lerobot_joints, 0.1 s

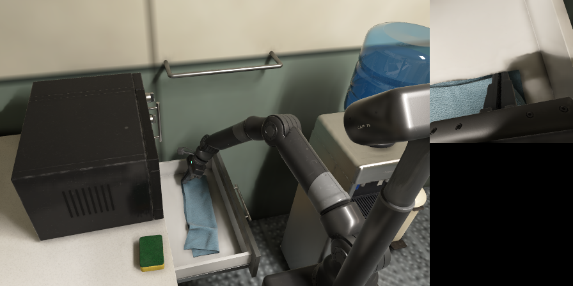R joints -9 69 19 69 19 35 92, 719 348 664, 2 50 -87, 100 -4 0, 4. Camera -358 540 1824, 73 -22 -65, -25 -97 4
{"j1.pos": -9.2, "j2.pos": 69.2, "j3.pos": 18.7, "j4.pos": 69.5, "j5.pos": 19.3, "j6.pos": 34.7, "j7.pos": 91.8, "grip.pos": 4}

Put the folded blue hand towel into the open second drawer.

{"j1.pos": -9.2, "j2.pos": 69.6, "j3.pos": 18.7, "j4.pos": 69.2, "j5.pos": 19.4, "j6.pos": 34.4, "j7.pos": 91.6, "grip.pos": 4}
